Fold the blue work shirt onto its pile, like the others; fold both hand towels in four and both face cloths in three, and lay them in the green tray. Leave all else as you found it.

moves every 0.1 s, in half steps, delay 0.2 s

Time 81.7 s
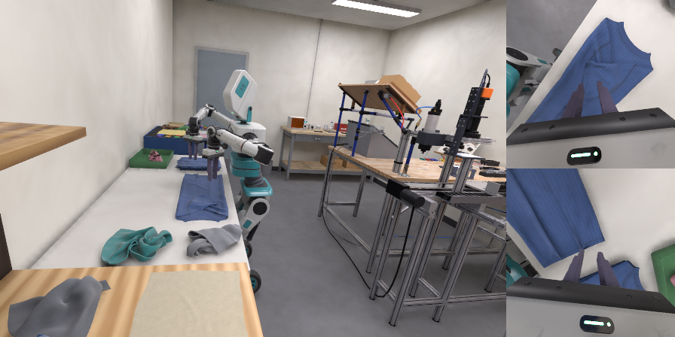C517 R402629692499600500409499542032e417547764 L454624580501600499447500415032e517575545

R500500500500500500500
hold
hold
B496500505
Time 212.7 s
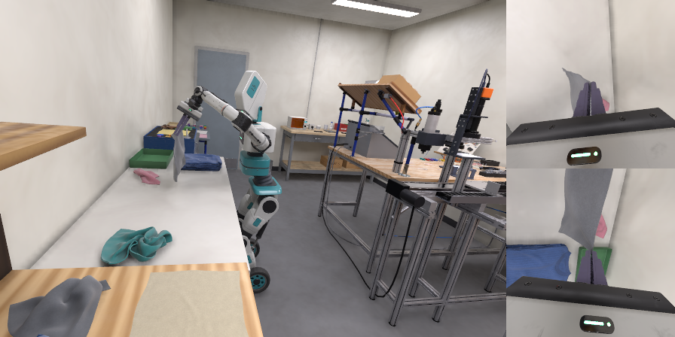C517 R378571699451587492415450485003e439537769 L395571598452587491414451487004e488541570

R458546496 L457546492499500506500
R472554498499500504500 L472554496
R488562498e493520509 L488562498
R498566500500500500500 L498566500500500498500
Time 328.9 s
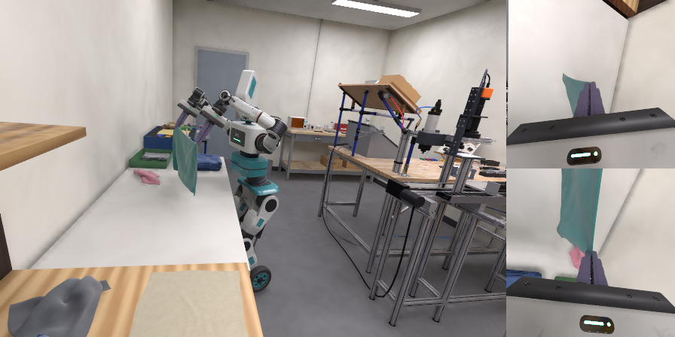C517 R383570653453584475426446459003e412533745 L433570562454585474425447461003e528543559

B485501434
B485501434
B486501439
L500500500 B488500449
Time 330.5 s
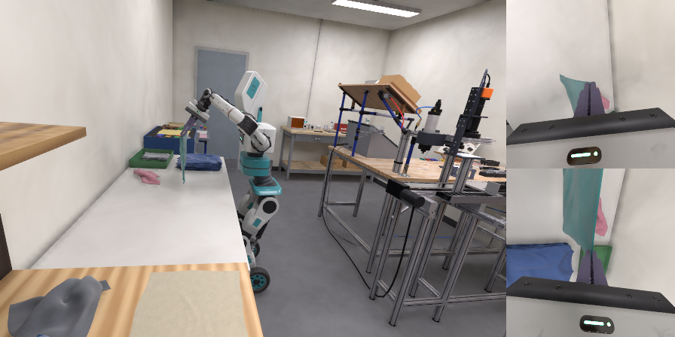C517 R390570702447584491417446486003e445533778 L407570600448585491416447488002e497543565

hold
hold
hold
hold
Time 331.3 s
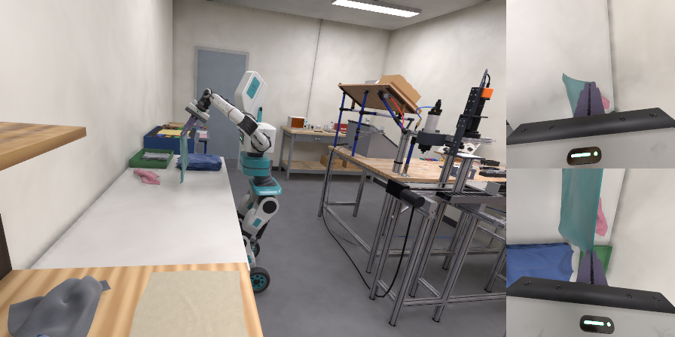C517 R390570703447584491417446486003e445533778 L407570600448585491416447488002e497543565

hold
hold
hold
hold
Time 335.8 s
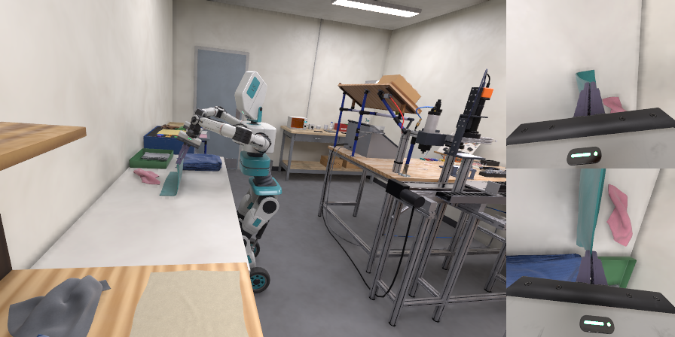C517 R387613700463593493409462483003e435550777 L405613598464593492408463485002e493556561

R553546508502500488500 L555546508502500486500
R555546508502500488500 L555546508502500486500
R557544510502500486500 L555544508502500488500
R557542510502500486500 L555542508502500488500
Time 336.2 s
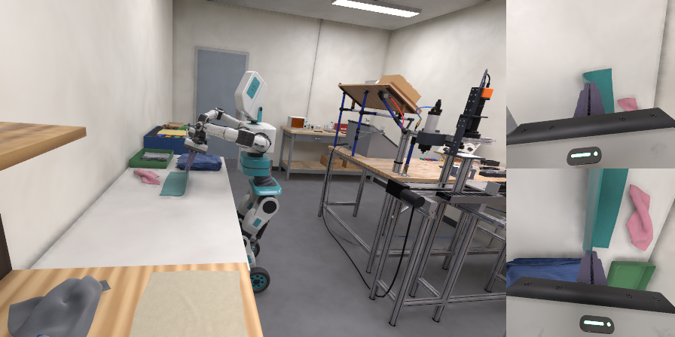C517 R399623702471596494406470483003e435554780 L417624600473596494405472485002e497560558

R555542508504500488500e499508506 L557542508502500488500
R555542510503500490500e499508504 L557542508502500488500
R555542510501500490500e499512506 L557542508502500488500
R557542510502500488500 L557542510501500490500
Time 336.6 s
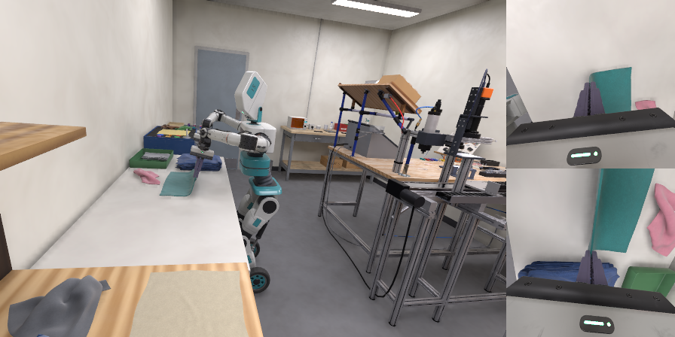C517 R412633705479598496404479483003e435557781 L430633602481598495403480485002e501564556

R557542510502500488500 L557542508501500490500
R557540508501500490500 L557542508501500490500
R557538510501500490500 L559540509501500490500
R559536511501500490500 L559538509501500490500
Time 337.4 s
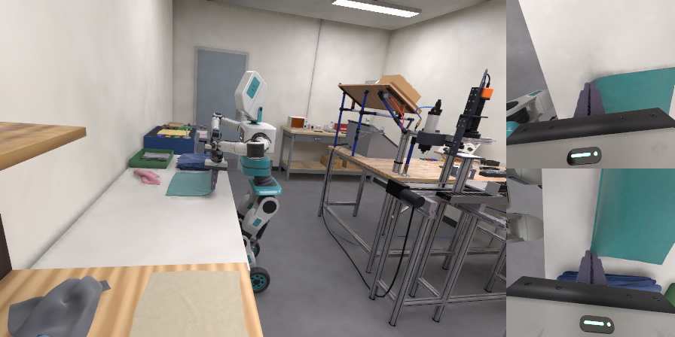C517 R438650709494600498402493482003e434565783 L456651607495600498401495484002e511572553

R532516505501500494500 L532516505
R516510502 L516508502501500496500
L504502501
hold
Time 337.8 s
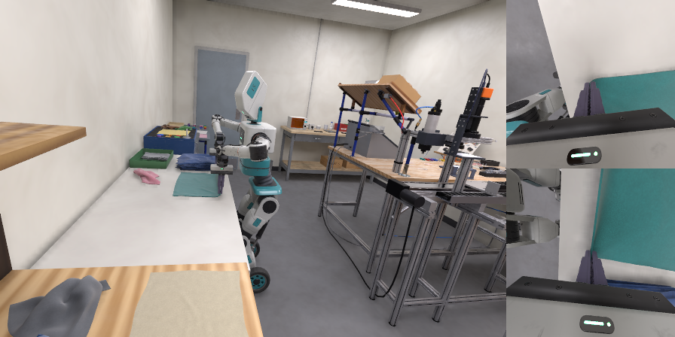C517 R447656711498600499402498482003e433567782 L465656608499600499401499484002e514573553

hold
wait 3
R498500500500500498500
hold
hold
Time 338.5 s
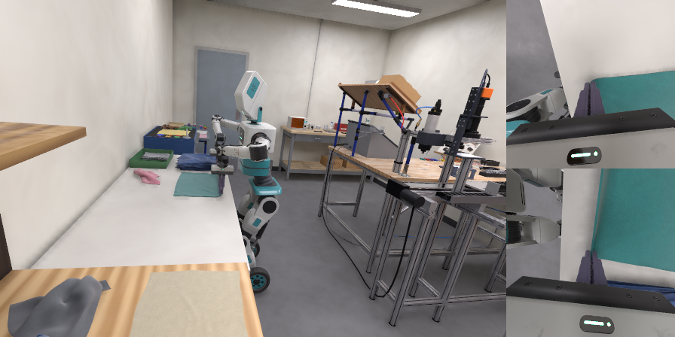C517 R447656711499600499402499482003e433567782 L465656608500600499401500484002e513573553

hold
R498484500 L496484499
R492468499500500498500 L488468498500500498500
R484456500503500496500 L480456497501500496500
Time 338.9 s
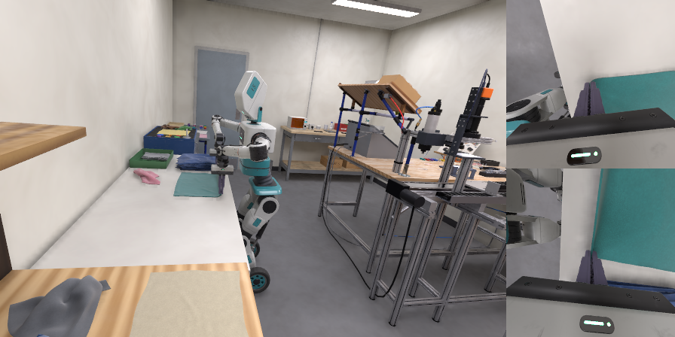C517 R446655711499600499402499482003e433566782 L465656608500600499401500484002e513573553

R476450499503500494500 L472448496501500494500
R468450495501500494500 L468448495501500494500
R462452495501500494500 L462454495501500494500
R458458496 L457458492499500494500e464468511
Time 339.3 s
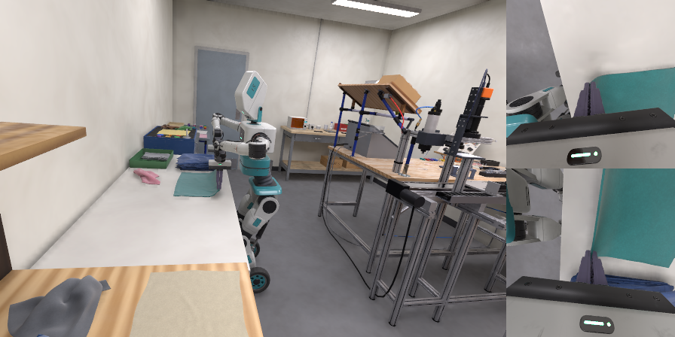C517 R442645710502600500402502482003e435562783 L460645607503600500401503484002e509569554

R452462495501500496500e503480494 L451462491499500494500
R448470494501500494500e498486488 L447470492501500496500
R445478492501500494500 L443478490501500496500
R443488492503498494500 L441488489501500494500
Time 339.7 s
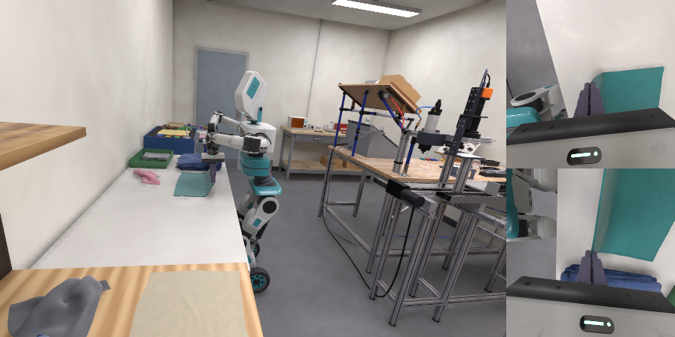C517 R432636709506600500402506482003e435558782 L450636606508600500402507484002e501563557

R441496491503500494500 L441496491501500494500
R441500491501500494500 L439500491501500494500
R441500491501500494500 L439500491501500494500
R439500491501500496500 L439500489501500494500
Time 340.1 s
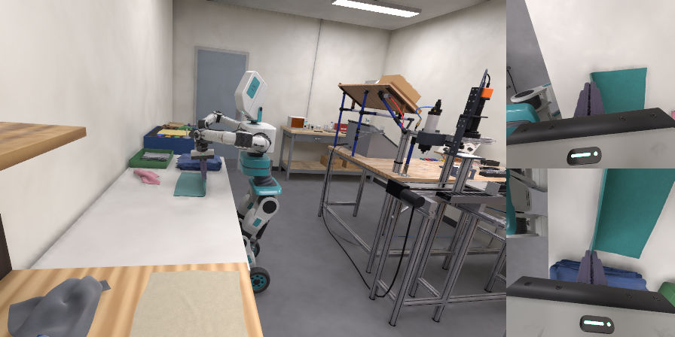C517 R420634707512599502402512482003e432560777 L437634604512599501402512484002e489560561

R439500491501500494500 L439500489499500494500
R441504491501500494500 L439504491499500494500e448496537
R441510491501500494500 L440512493501502494500e448500539
R442520494503500494500 L442520494501500494500
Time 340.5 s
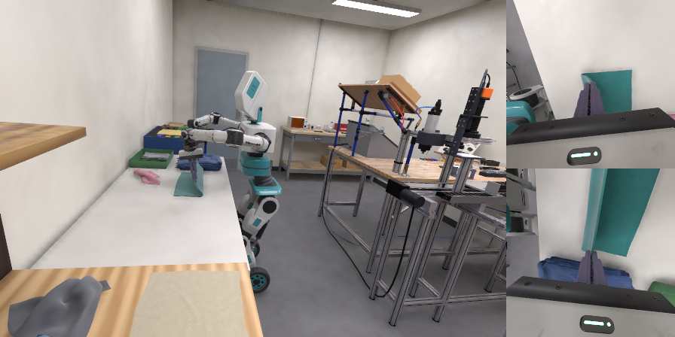C517 R406634704517599502403517482003e429563769 L423634602518598502403518484002e477560569

R446528494503500494500 L445528492499500494500
R450536495503500494500 L449534493501500494500
R453538493501500494500 L453538493501500494500
R456542494501500494500 L456544494499500494500
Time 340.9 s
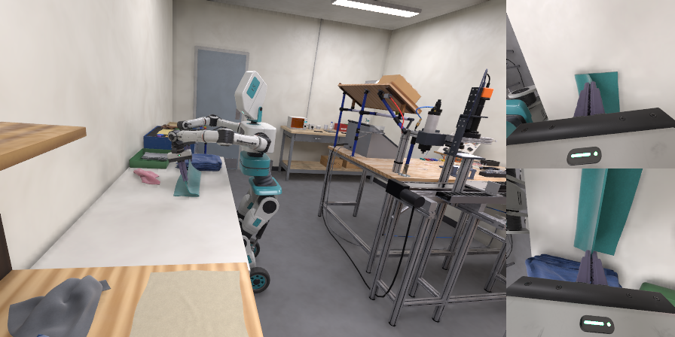C517 R394639703523597504404523482003e426568757 L411639600524597503404524485002e465564578

R460548496501500494500 L460548494499500494500
R468552497501500494500 L466552495501500494500
R476554497503500496500 L475554494501500496500
R484546498502500498500 L484546496
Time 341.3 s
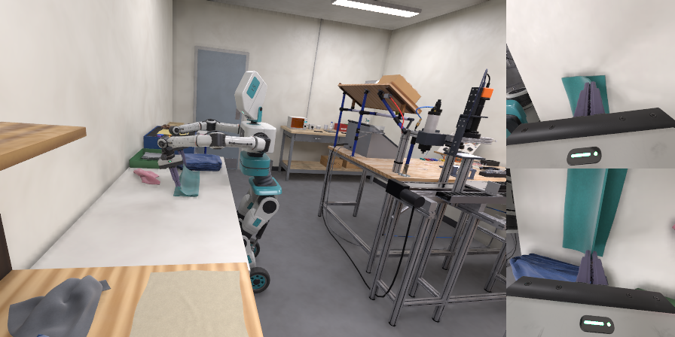C517 R385649702528596504406529482003e425576743 L402649599530595504406530485002e455574591

R492532499 L492532497
R496514499 L498516498
R498504500
hold
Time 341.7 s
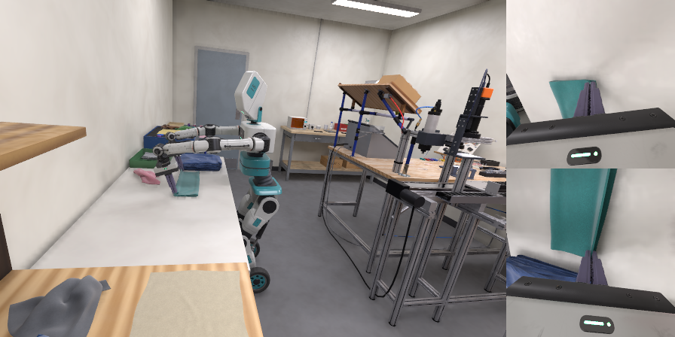C517 R383658701530595505406530483003e426582736 L399658598531595504406531485003e452579595

hold
R500500502500500500537 L500502500500500500537
hold
hold
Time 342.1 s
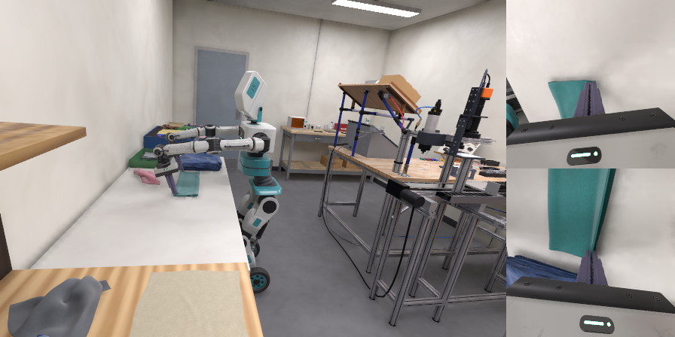C517 R382658701530595505406530483003e426582736 L399658598531595504406531485003e452579595

L500500498
hold
hold
hold
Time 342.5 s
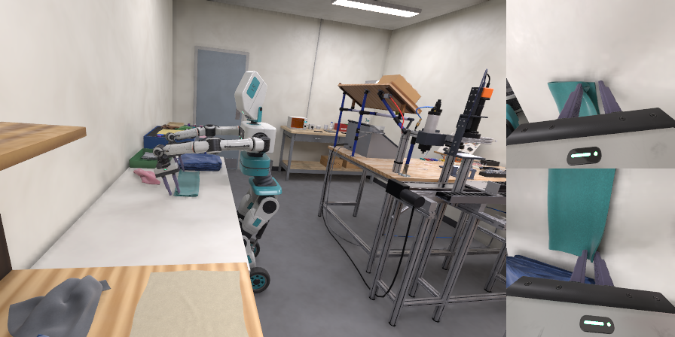C517 R382658701530595505406530483039e426582736 L399658598531595504406531485040e452579595

hold
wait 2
R498490498 L498490500
R494474497499502504500 L494472499500500502500
R490458499499504506500 L490458499499504506500e503470492
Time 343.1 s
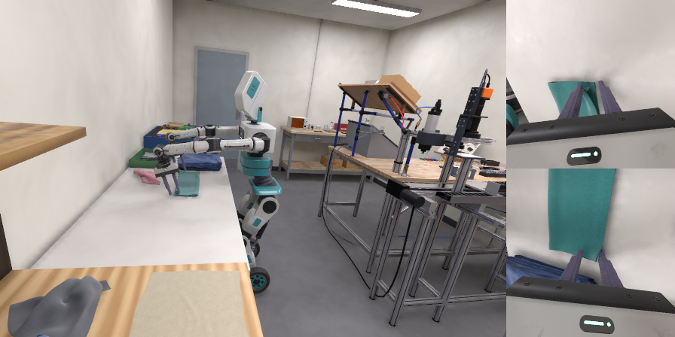C517 R382657701530595505406530483040e426581736 L399657598531595504406531485040e452579595

R493448503499506508500 L492454499501510508500e509464483
R497444506501510508500 L498458498505518509500e514466474
R500446512501514508500 L505466495507524509500
R505448519501516508500 L507472495507528509500
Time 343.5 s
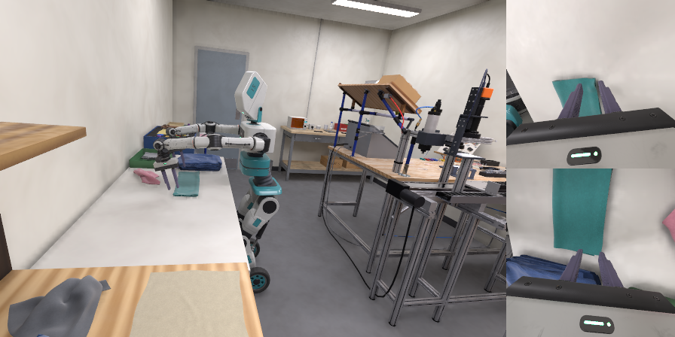C517 R381646702524597504404524487040e425574743 L397648598526597503404526493040e455572591

R508452525501518508500 L508476497507528507500
R508454529501518508500e508460556 L510478497507528507500
R508458531501516506500 L513482496507528509500
R509460534503516507500 L515486496507528509500
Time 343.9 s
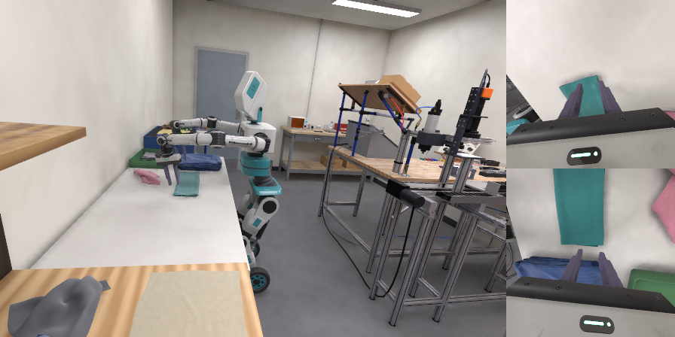C517 R382635707517598502402517500040e426565756 L399642597520598503403519515040e460567584

R511462536503516508500 L514488498507530509500
R509464536501516508500 L514490500507530507500
R509468534501518506500 L514494500507528507500
R510472532501520504500 L512498500507528507500e526494477
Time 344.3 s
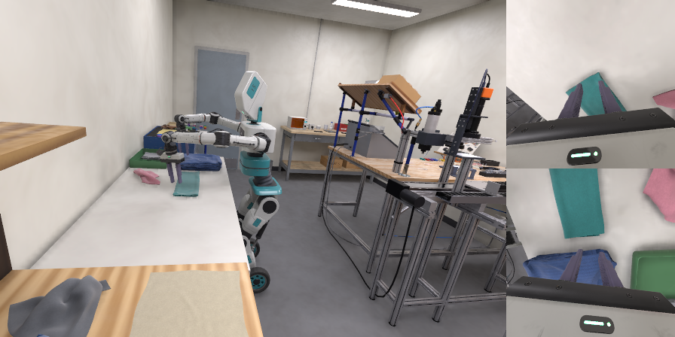C517 R384627715511599501401511513040e429559767 L402639597514599504408511538040e466566577

R510472532501522504500 L512500500505528507500
R509472534502522502500 L514500502505528507500
R511474534502522502500 L514502502505530507500
R511474534502524502500 L512504502505530509500
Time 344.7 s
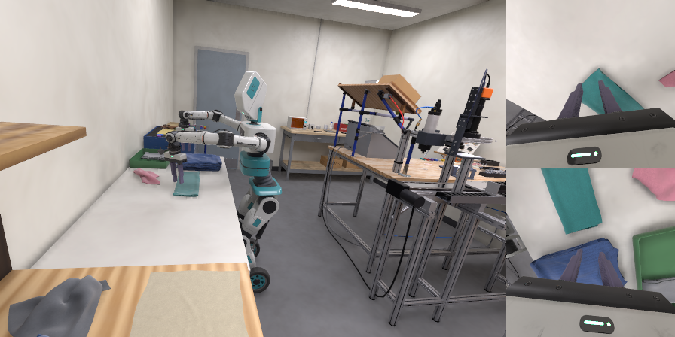C517 R386620722507600501405507529040e433556776 L405639597509599506418504557040e471565572

R511476536500524502500 L512504502503528508500
R513476536500522502500 L512504500503528507500
R513478536501522504500 L512506502503530507500
R511478536501524504500 L514508502505530507500e520500485
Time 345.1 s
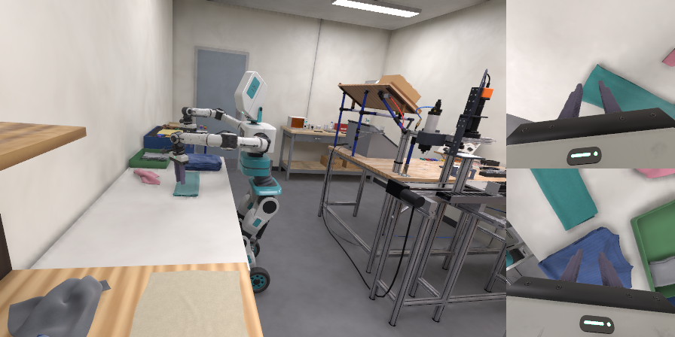C517 R388615730505600500411505546040e437553784 L407640597504600507433498574040e476566568

R511480538502524502500 L514508502505528507500
R512482540502524502500 L512510502505528507500
R512484540502524502500 L514514502503530507500
R512484540500522502500 L514514504503530508500
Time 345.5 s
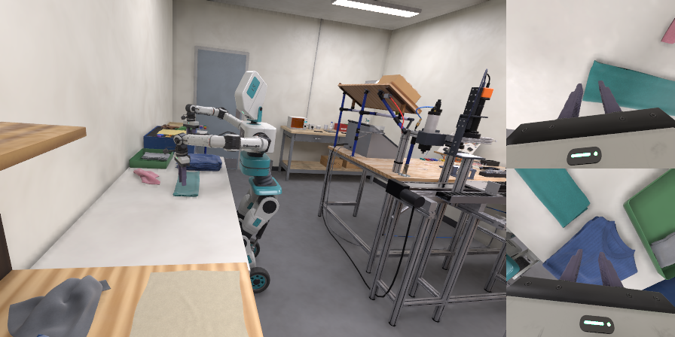C517 R391610739502600500421502561040e442552791 L410642598501600510452492587040e480567565

R512488542500522502500 L514516504505528509500
R511490538502520502500 L512518504503526507500
R510494528502516502500 L510514501501520504500
R506496517e513494510 L506508501502510502500
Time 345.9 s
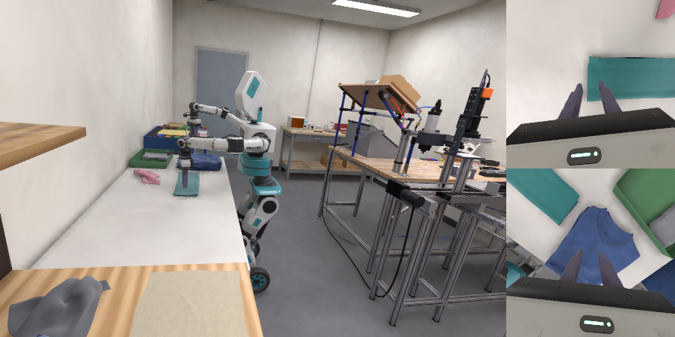C517 R394607748500600500432500574040e448552798 L413645599497599512473488595040e484570562

R503498507500504500500 L502504500502504500500
R500500500
hold
hold
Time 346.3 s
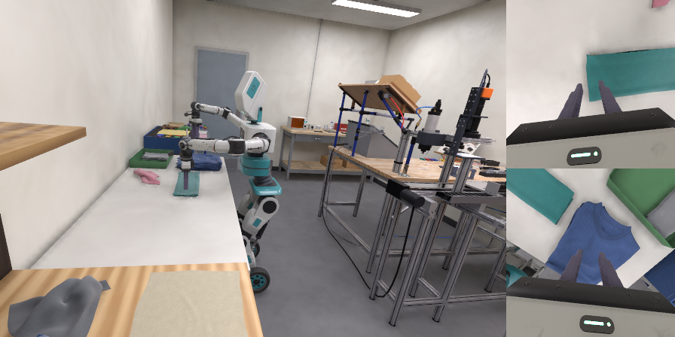C517 R394607750499600500436499577040e450552800 L414646599497599513478486597040e485571562

L501508504500502500500
L501518508500504502500
L501528510500506502500
L503532510500506502500e493504503
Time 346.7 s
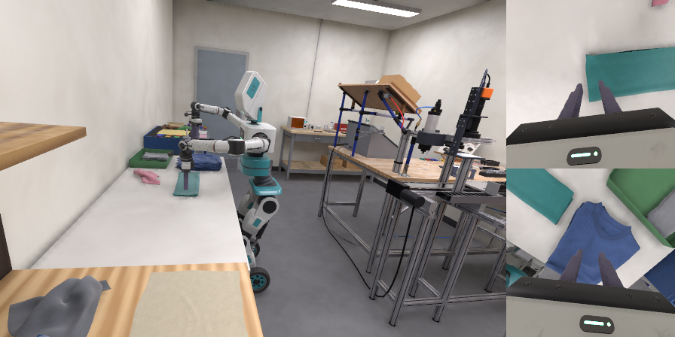C517 R394607750499600500436499577040e450552800 L414648600497599513480486597040e485571562

L501536510500506500500
L499534508500504500500
L501528504
L502518502
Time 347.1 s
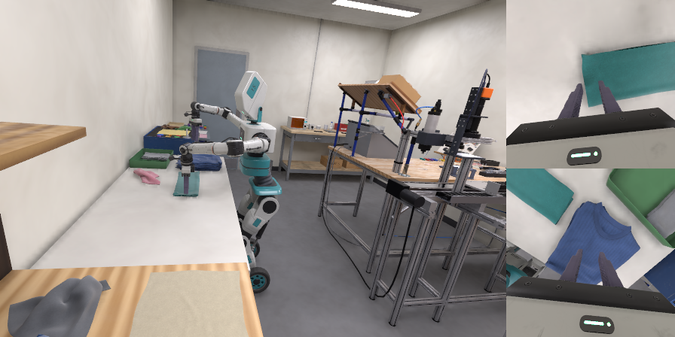C517 R394607750499600500436499577040e450552800 L414656602497599513484487598040e483573563

L502510500
hold
hold
hold
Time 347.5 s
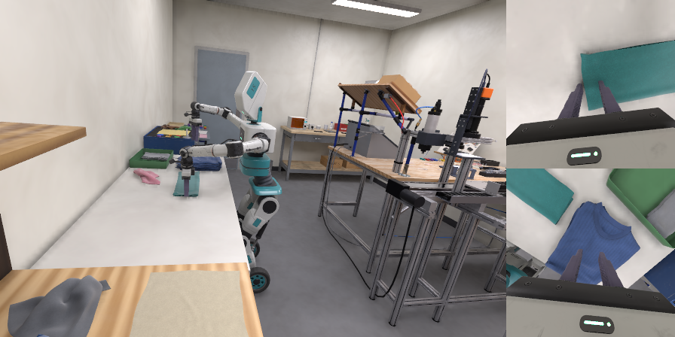C517 R394607750499600500436499577040e450552800 L414659602497599513484487598040e483574563

L500500500
L500504502
L500506502
L500508500
L500506500
L500506502
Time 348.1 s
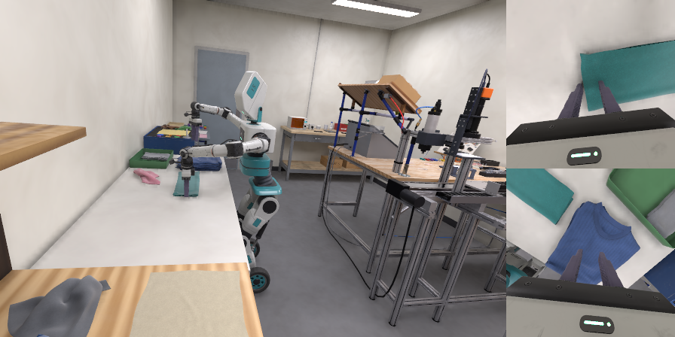C517 R394607750499600500436499577040e450552800 L414660602497599513484487598040e483575563

L500508502
L500508500
L500508500
hold
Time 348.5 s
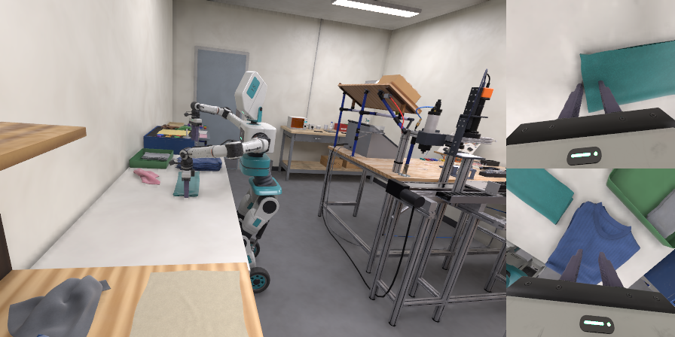C517 R394607750499600500436499577040e450552800 L414661603496599513484487598039e483575563

hold
hold
L500506500500500500461
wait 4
L503508496
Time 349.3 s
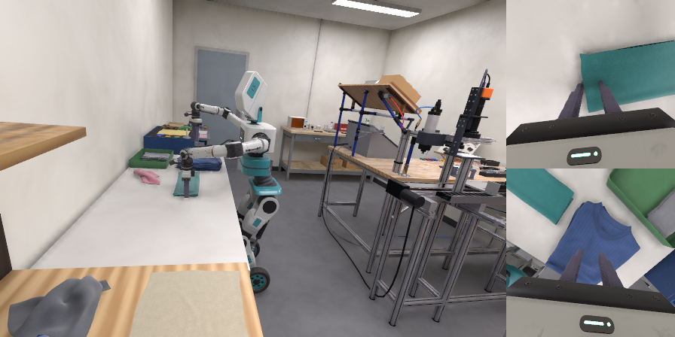C517 R394607750499600500436499577040e450552800 L414661603496599513484486598022e483575563

hold
hold
hold
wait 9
L502492498
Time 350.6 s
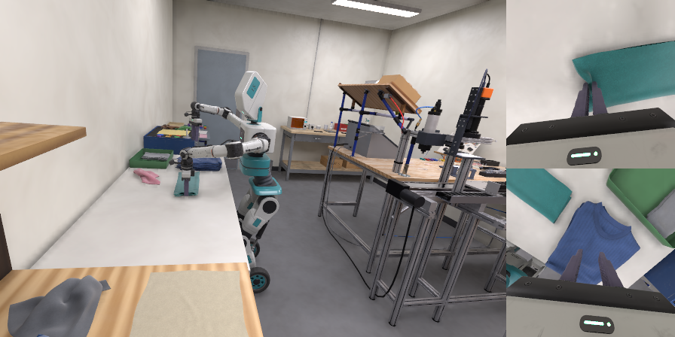C517 R394607750499600500436499577040e450552800 L414660603496599514484486598008e483575563

L502472500
L499452508
L498438514
L497436520500502498500
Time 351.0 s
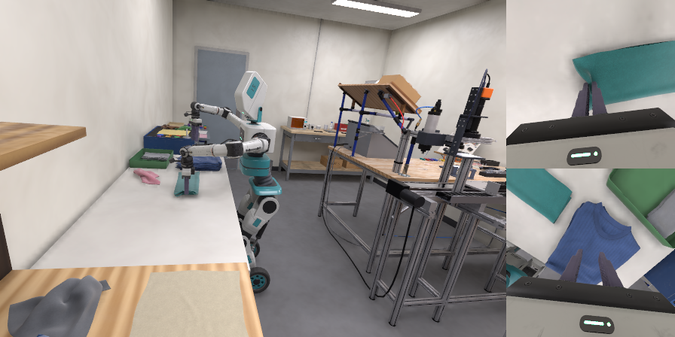C517 R394607750499600500436499577040e450552799 L414655604496599513484487598007e483573563

L495436523
L494438529e486470512
L495442536
L494448540
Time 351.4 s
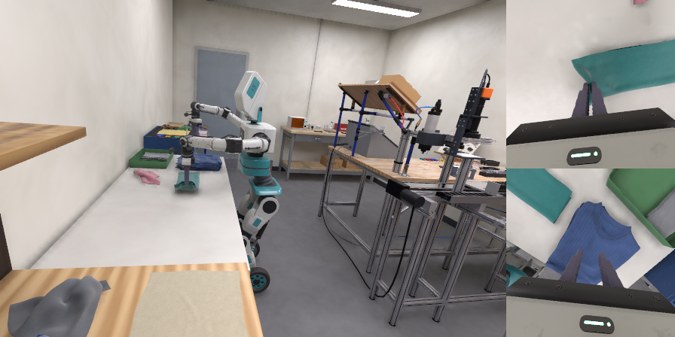C517 R394607750499600500436499577040e450551799 L413640609497599513484487598007e481568564

L494452542
L493462535
L494476525
L498490514
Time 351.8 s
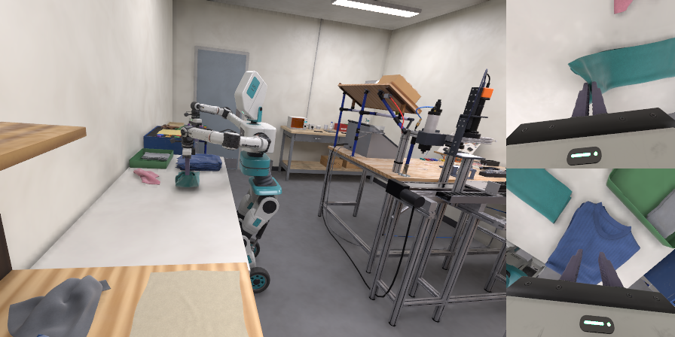C517 R394607750499600500436499577040e450551800 L412630617497599513485487598007e477563568

hold
hold
hold
hold
L498488512
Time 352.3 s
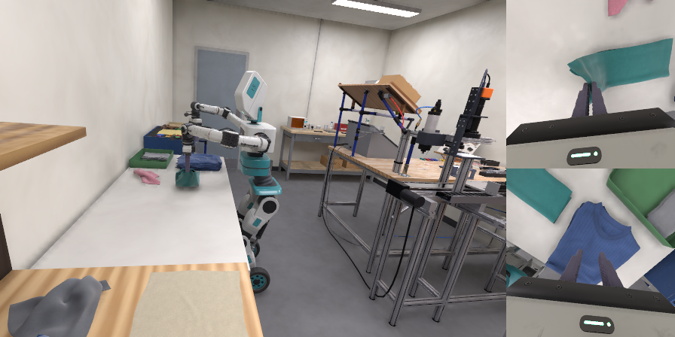C517 R394607750499600500436499577040e450551800 L411629619497599513485487598007e476563569

L494476527
L492470543500500502500e481480521
L493468551e478474527
L492472557
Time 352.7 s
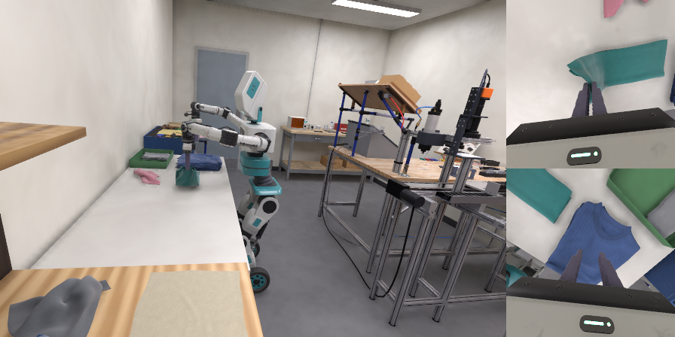C517 R394607750499600500436499577040e450552800 L410624625497599513485487598007e473560572

L491476561502498500500
L489482563
L487484563
L489488565e472482542
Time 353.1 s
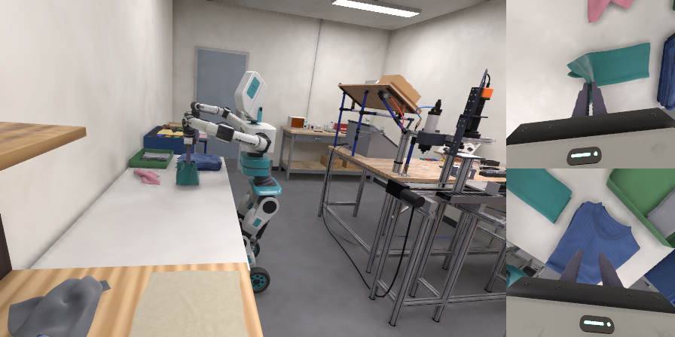C517 R394607750499600500436499577040e450552799 L408619638496599513484486598007e467557579

L489492565
L489498565
L489504565
L489510565
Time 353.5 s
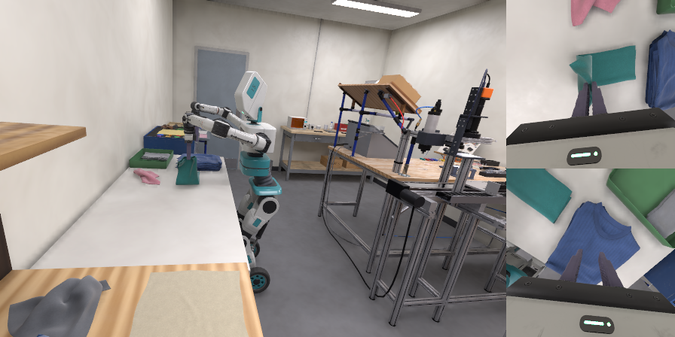C517 R394607750499600500436499577040e450552799 L405617652497599513484486598007e460554589

L489514563498500502500
L489518563e474500553
L487520563500500500500e476502555
L489524561e478506553
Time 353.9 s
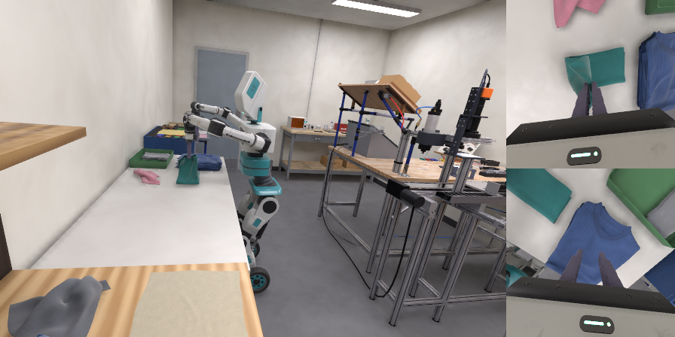C517 R394607750499600500436499577040e450551799 L403620667496599512484488598007e453555600

L489526559500500500500
L490530557
L490536553500500502500
L489540549498500502500
